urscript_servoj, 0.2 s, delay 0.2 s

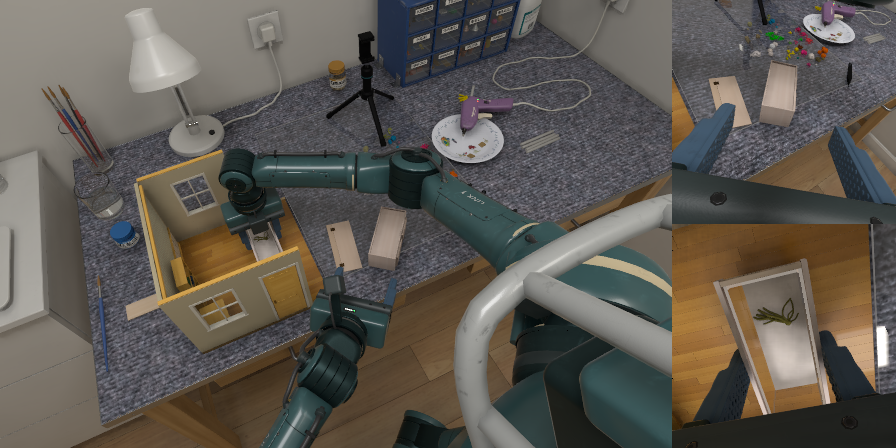R joints 70 40 -66 61 72 -91 64, 581 -336 52, 1 0 -100, -72 -70 -1, 56. L joints 72 4 -89 106 46 -34 29, 321 -252 165, 8 -90 -44, -100 -8 0, 80. Torso joints 305. Camera 198 72 810, 27 -52 -81, -93 -36 -7
servoj([1.2229, 0.6924, -1.1599, 1.0699, 1.2517, -1.5877, 1.1186]) # right
rq_move(126) # right
servoj([1.2530, 0.0756, -1.5590, 1.8570, 0.8007, -0.5944, 0.5117]) # left
rq_move(70) # left
set_torso([0.305])

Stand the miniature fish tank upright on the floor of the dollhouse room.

servoj([1.2119, 0.6892, -1.1605, 1.0637, 1.2472, -1.5749, 1.1155]) # right
rq_move(140) # right
